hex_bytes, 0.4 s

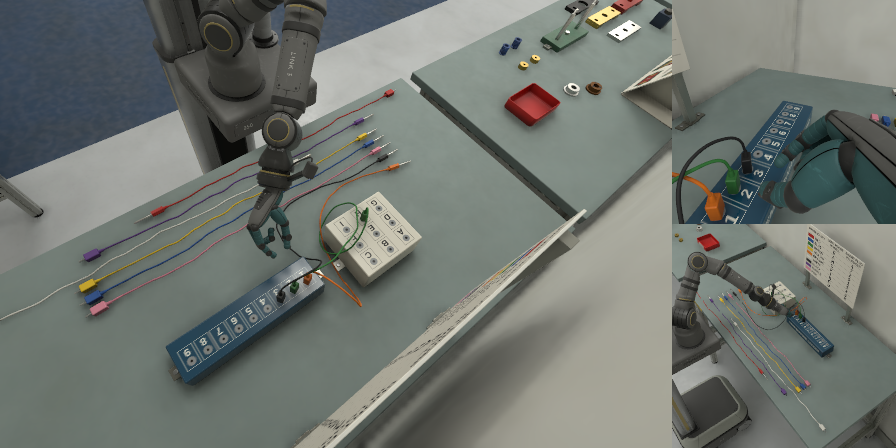R -49 620 283, 42 74 -53, -79 1 -62, 9, tips 13 24 104, 13 55 105, 5 37 62. Base. Camera 747, 8 87 48, 100 -10 0

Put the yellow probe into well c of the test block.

6B65C55366446D1A35E2B800800800800800800800800800800800800
